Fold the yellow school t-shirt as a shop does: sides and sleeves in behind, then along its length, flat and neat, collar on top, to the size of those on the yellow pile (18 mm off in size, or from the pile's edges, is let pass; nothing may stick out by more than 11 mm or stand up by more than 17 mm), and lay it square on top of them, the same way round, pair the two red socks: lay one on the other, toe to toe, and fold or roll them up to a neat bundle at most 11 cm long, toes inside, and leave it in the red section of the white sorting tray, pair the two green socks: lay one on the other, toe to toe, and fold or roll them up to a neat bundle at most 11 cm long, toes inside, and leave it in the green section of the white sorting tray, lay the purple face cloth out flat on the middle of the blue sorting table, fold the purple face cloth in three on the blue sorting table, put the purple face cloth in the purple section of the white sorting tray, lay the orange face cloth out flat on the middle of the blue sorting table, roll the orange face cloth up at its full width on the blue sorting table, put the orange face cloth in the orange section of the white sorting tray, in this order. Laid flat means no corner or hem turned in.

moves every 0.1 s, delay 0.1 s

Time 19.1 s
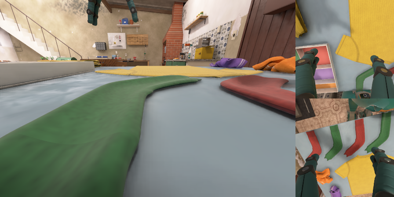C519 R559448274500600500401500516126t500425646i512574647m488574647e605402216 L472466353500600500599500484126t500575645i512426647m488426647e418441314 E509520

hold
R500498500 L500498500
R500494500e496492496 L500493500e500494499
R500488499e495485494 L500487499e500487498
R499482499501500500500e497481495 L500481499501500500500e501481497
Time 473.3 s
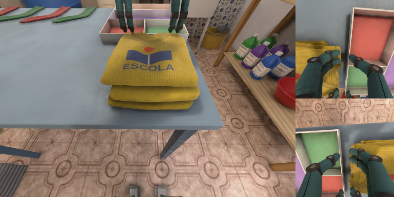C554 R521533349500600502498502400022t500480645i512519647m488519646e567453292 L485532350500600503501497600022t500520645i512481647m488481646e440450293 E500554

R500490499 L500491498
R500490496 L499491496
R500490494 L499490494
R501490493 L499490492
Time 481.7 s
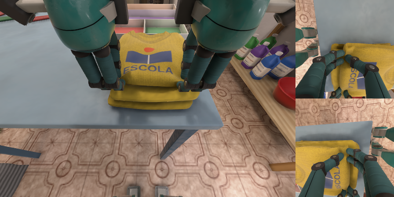C554 R519535289501599515499515401005t500489646i512511648m488511648e583440287 L484536289500599515502485599001t500509644i512492646m488491645e428428287 E500554

Ri500491499m500492499
Ri500492499
Ri500492498m500492499
Ri500494497m500496498
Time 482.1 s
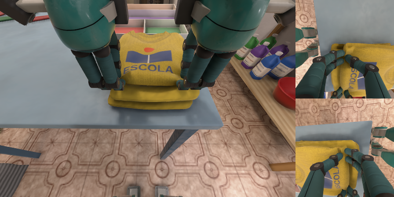C554 R519535289501599515499515401003t500486646i512506649m488507648e583440287 L484536289500599515502485599000t500509644i512492646m488491645e428428287 E500554

Rt500506498i500492496m500494497
Rt500510497i500490496m500492496
Ri500490496
Rt500508497i500491496
Rm500492497
hold
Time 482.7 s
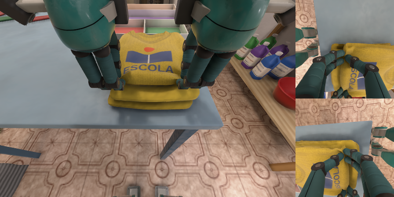C554 R519535289501599515499515401000t500490645i512504647m488505647e583440287 L484536289500599515502485599000t500509644i512492646m488491645e428428287 E500554

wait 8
R500500502 L500500502
R500499501 L499498501
R501499500 L500497500
R501498499 L501497499
R500498498 L501498497t500497499
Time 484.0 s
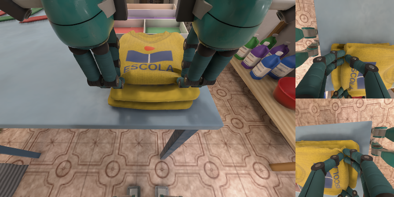C554 R519535289501599515499515401000t500490645i512503647m488504647e583439287 L484534289500599515502485599000t500508643i512494645m488492645e428427287 E500554

R500498496 L500499496
R500499496i500493497 L499500496
R500499496 L499500496m500503499
R500500495 L500500496
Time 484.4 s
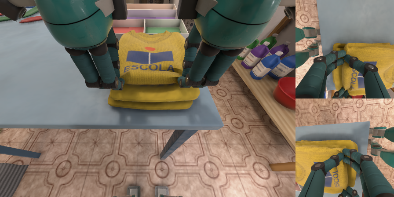C554 R519534287501599515499515401000t500490645i512502647m488502646e583439287 L484534288500599515502485599000t500507643i512495645m488493645e428427287 E500554

R501501495 L500500495
R501501495 L500500495
R500501495 L500500495i500501500
R500501495 L500501495
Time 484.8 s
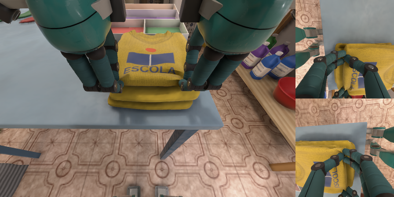C554 R519534285501599515499515401000t500490645i512502647m488502646e583439287 L484534286500599516502485599000t500507643i512495644m488493645e428427287 E500554

R500501495 L499501495
R499501495 L499501496t500498500i500501500
R499501496 L500502497
R500502497 L500502497t500497499
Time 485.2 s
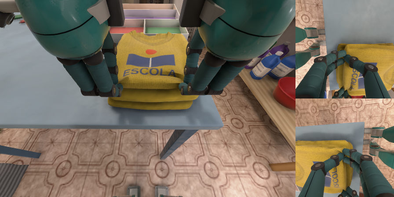C554 R519534283501599515499515401000t500490645i512502647m488502646e582439287 L484534284500599515502485599000t500507643i512496645m488493645e429427287 E500554

Li500502499m500503499
R500502499
L500501499
hold
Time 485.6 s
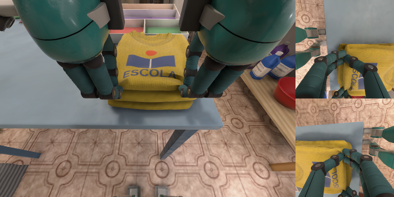C554 R519535283501599515499515401000t500490645i512502647m488502646e582440287 L484535283500599515502485599000t500506643i512496644m488493645e429428287 E500554

Li500501500
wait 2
L501500499
R501500499 L501499498
L500499498t500497499
R500500499 L499500498e501497499
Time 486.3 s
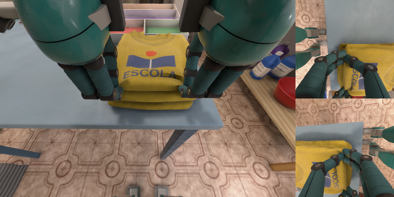C554 R519535282501599515499515401000t500490645i512502647m488502646e582440287 L484535283500599515502485599000t500506643i512496645m488493645e429428287 E500554

R499500499 L499500498
L500499498
R500500499 L500500498m500504499
L500500498
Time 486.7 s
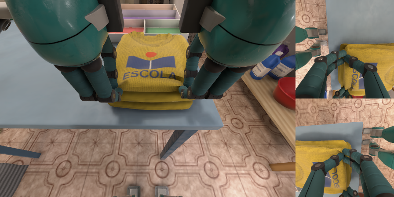C554 R519535282501599515499515401000t500490645i512502647m488502646e582440287 L484534282500599515502485599000t500506643i512496645m488493645e430427287 E500554

L500500498
L500500498i500502500
Lt500496499
hold
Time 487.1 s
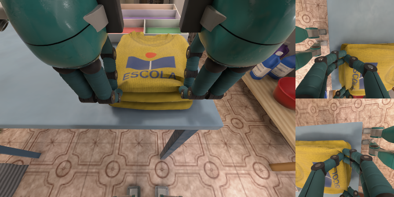C554 R519535282501599515499515401000t500490645i512502647m488502646e582440287 L484534281500599515502485599000t500507644i512496645m488493646e430427287 E500554

Li500502499
Lm500505498
Lt500495498i500503499
hold
Li500502499
Lt500496498
R500500499t500505498i500497498m500499498 L500500499t500498499i500500499m500503499
R500500498t500501500i500503499m500504500 L500500498t500503500i500495501m500498500
R500501497t500497501i500509500m500509501 L500501497t500507501i500491501m500495500
R500501497t500498501m500509501 L500501497i500492502m500495501
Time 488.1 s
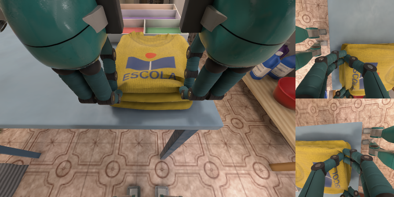C554 R519535282501599515499515401000t500490645i512503647m488503646e582440287 L484534281500599515502485599000t500507644i512496645m488493646e430427287 E500554

Rt500494500i500509500m500509500 L500501498t500506501i500493501m500494501
R500500498t500496500i500505500m500505500 L501501498t500505501i500494501m500495501
Rt500493500i500505500m500505500 L500501498t500504500m500496500
R500501498t500493500i500505500m500504500 Lt500504500i500496500m500496500
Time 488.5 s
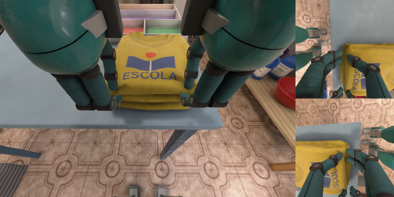C554 R519535281501599515499515401011t500485645i512513646m488513646e582440287 L484535280500599515502485599012t500515645i512486647m488486647e430428287 E500554

R500501498t500493500m500504500 L499500499t500505500i500497500m500497500
R500501498t500495500i500503500
R500501498 Lt500502500
L500501500m500499500
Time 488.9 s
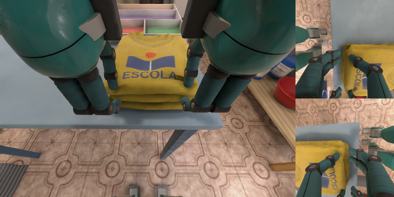C554 R519535280501599515499515401022t500478645i512517646m488517646e581441288 L483535279500599515502485599020t500520645i512483647m488483647e430428287 E500554

hold
Rt500501500
R500498500e499495499 L500498500
R500496500t500502500e500493499 L500496500t500500501
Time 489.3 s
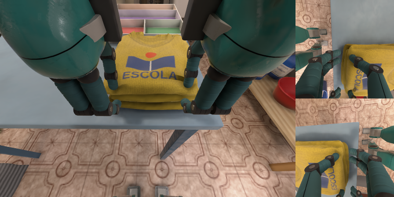C554 R519535280501599515499515401023t500478645i512518647m488518646e581441288 L483535279500599515502485599020t500519645i512483647m488482647e430428287 E500554

R500493501t500502501 L500493501
R500492502t500502500 L500491502
R500489505 L500488504
R500489505 L500488505
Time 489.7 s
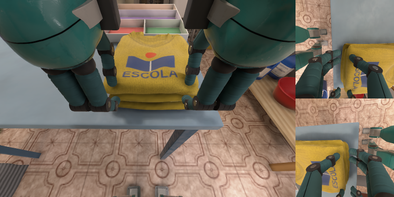C554 R519532280501599515499515401021t500480646i512518647m488518646e582437286 L483532280500599515502485599020t500520646i512483647m488482647e429425286 E500554

R500488506 L501489506
R500489507 L501490505e498490496
R500491507 L500492505e498492496
R500494505 L500495505e498495497
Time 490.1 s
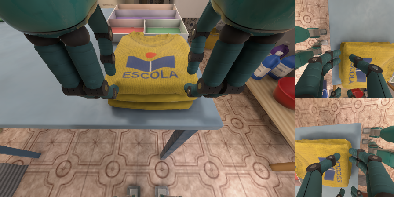C554 R519527283501599515499515401020t500481645i512518647m488518646e584434285 L484527282500599515502485599020t500520646i512483647m488482647e427421284 E500554

R500497503
hold
L500500500
hold
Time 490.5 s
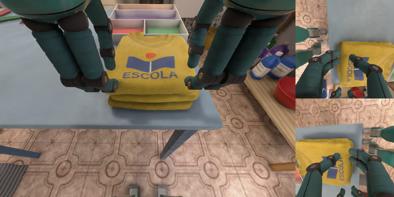C554 R519526284501599515499515401020t500481645i512518647m488518646e584433285 L484527283500599515502485599020t500520646i512483647m488482647e427421284 E500554

R500499501t500496500i500505500m500505500 L500499501t500503500i500496500m500497500
R500496505499500500500t500495500 L500497505499500500500t500505500i500495500m500495500
R501492511498500500500 L500493512498500500500i500495500
R502487517496500501500 L499488520496500499500
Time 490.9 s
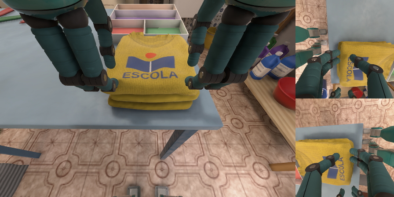C554 R519525285501599514499514401028t500477645i512522647m488522647e585432284 L484525285500599514502486599027t500523646i512479647m488479647e426420283 E500554

R503485521496500501500t500496500i500504500m500505500 L497485526496500499500t500502500i500497500m500497500
R502487524496500500500t500493500i500507500m500508500 L497486528496500500500t500507500i500493500m500492500
R502490525496500500500e502496498 L498488529496500500500m500493500
R503493526m500504500 L498491529497500500500
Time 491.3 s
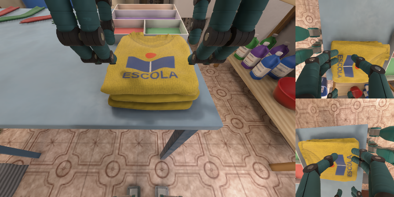C554 R520520295500600508499508400039t500471645i512527647m488527647e588431282 L483520295500600508502492600037t500528646i512474647m488473647e420421282 E500554

R504494527499500500500i500502500 L497492529t500502499
R504493528499500500500 L497493529499500500500
R504493530498500500500 L498493530
R504495530 L498495530499500500500
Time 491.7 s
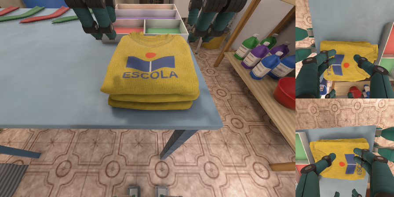C554 R522516306500600506499506400044t500469645i512530647m488530647e588431282 L482516308501600505501495600044t500531645i512471647m488470647e419423283 E500554

R505496531499500500500 L497497531499500501500
R506497531499500500500 L496498531498500500500e506507505
R506497531499500500500 L496498531
R505498528499500500500 L495498528499500500500
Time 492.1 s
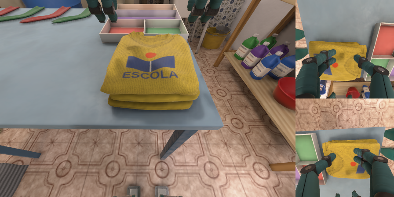C554 R524515320500600503499503400044t500469645i512530647m488530647e587434284 L480514321501600503502497600044t500531645i512471647m488470647e421427285 E500554

R504499524 L496498523
R503501518 L497499517
R502501513500500500500 L498499512500500500500
R501500507 L499500506
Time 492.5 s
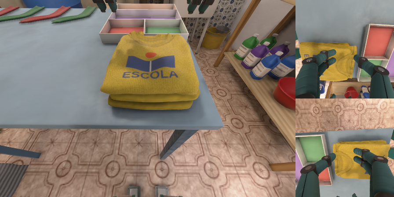C554 R526514329500600502499502400044t500469645i512530647m488530647e585437286 L479514330501600502502498600044t500531645i512471647m488470647e423430287 E500554

L500500502
L500500500
hold
hold
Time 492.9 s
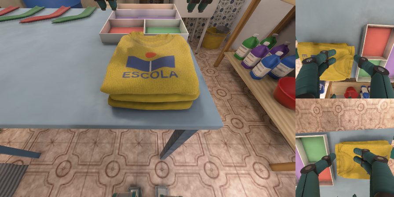C554 R526514330500600502499502400044t500469645i512530647m488530647e584437286 L479514331500600502502498600044t500531645i512471647m488470647e423430287 E500554

B498496500
B495490500
B491484500
R503500499500500500500 B487477500
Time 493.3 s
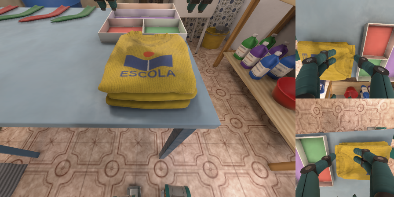C554 R526514330500600502499502400044t500469645i512530647m488530647e585437285 L479514331501600502502498600044t500531645i512471647m488470647e424430286 E500554

B484472500
R501500499 B482468500
B481466500
B480465500
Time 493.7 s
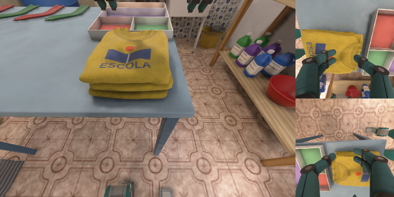C554 R526515330500600502499502400044t500469645i512530647m488530647e584437286 L479514331501600502502498600044t500531645i512471647m488470647e423430287 E500554

B481467500
B482469500
B484472500
B487476500
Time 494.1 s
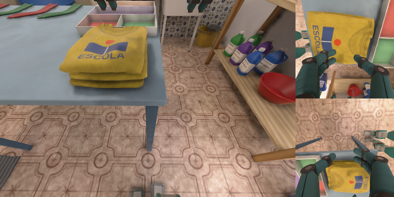C554 R526514330500600502499502400044t500469645i512530647m488530647e584437286 L479514331500600502502498600044t500531645i512471647m488470647e423430287 E500554

B490482500
B494489500
hold
B499498502
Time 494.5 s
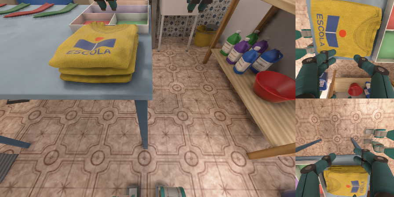C554 R526514330500600502499502400044t500469645i512530647m488530647e584437286 L479514331500600502502498600044t500531645i512471647m488470647e423430287 E500554

B500497505
B500494509
B500491513
B499489516
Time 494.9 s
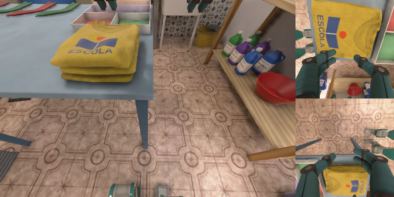C554 R526514330500600502499502400044t500469645i512530647m488530647e584437285 L479514331501600502502498600044t500531645i512471647m488470647e423430287 E500554

B499487520
B500484524
B500482527
B500480531
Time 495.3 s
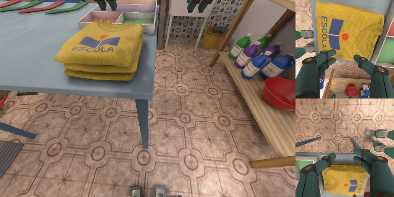C554 R526514330500600502499502400044t500469645i512530647m488530647e584437286 L479514331501600502502498600044t500531645i512471647m488470647e423430287 E500554

B500478534
B500476537
B500474540
B500472543
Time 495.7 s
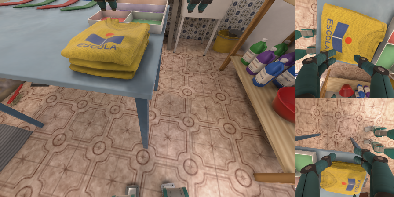C554 R526514330500600502499502400044t500469645i512530647m488530647e584437286 L479514331501600502502498600044t500531645i512471647m488470647e423430287 E500554

B500470546
B500468548
B500467550
B501466553
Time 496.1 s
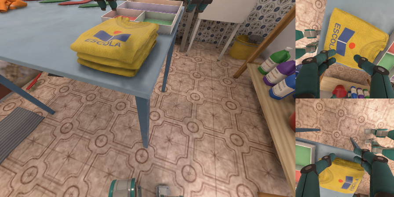C554 R526514330500600502499502400044t500469645i512530647m488530647e584437286 L479514331501600502502498600044t500531645i512471647m488470647e423430287 E500554

B501464555
B501463556
B500463558
B500462559
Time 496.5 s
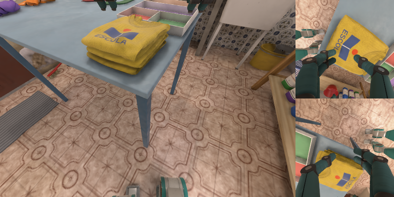C554 R526514330500600502499502400044t500469645i512530647m488530647e584437286 L479514331501600502502498600044t500531645i512471647m488470647e423430287 E500554

B501461561
B501460561
B501459562
B501459562
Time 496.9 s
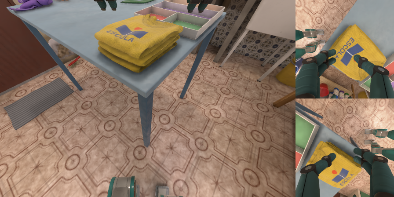C554 R526515330500600502499502400044t500469645i512530647m488530647e584437286 L479514331501600502502498600044t500531645i512471647m488470647e423430287 E500554

B501459563
B501459563
B501459563
B501460562
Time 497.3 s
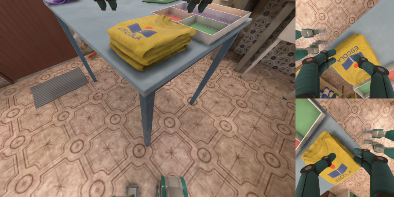C554 R526514330500600502499502400044t500469645i512530647m488530647e584437286 L479514331501600502502498600044t500531645i512471647m488470647e423430287 E500554

B501461561
B501461560
B501462559
B500462558
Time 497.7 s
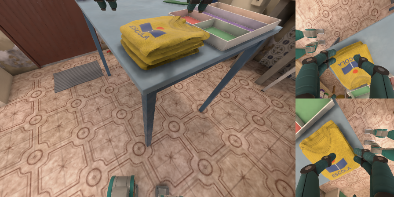C554 R526514330500600502499502400044t500469645i512530647m488530647e584437284 L479514331501600502502498600044t500531645i512471647m488470647e423430289 E500554

B500463556
B500465554
B501466552
B501468550
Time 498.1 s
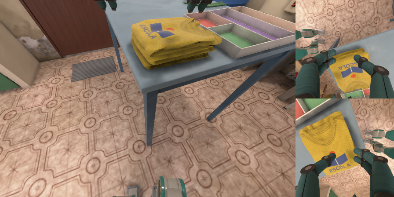C554 R526514330500600502499502400044t500469645i512530647m488530647e584437286 L479514331501600502502498600044t500531645i512471647m488470647e423430287 E500554

B500469548
B500470545
B500472542
B500474540
